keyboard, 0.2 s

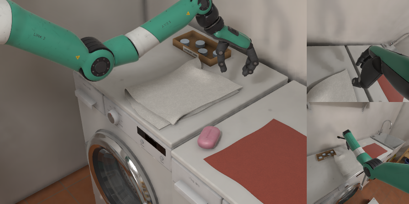R 235 856 1315, 0 100 0, 98 0 -17, 50, tips 21 23 153, 30 93 155, 6 93 154. Camera 962, -2 60 80, 100 4 0

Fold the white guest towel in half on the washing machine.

> a9 r2 s8 q3 l1 z4 thumb 1 -2 0 index 0 2 0 middle 0 2 0
